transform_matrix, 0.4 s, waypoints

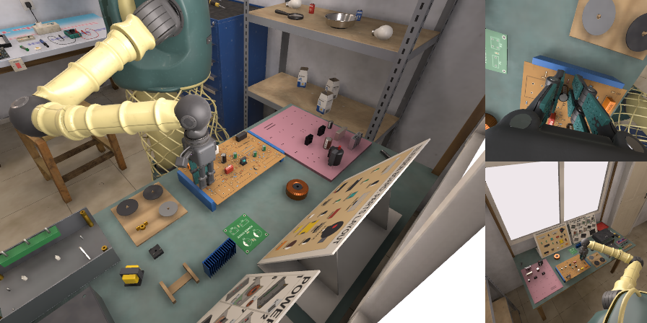R 400 -681 62, 0 0 -100, -84 54 0, 17. Base. Camera 644 -1177 629, -18 71 -68, 97 24 0
matrix: -0.545 -0.838 0.003 0.400 -0.838 0.545 0.005 -0.681 -0.005 0.000 -1.000 0.062; gripper: 0.017
base: 0.000 0.000 0.000

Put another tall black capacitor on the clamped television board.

matrix: -0.544 -0.839 -0.003 0.400 -0.839 0.545 -0.004 -0.681 0.005 0.000 -1.000 0.060; gripper: 0.032
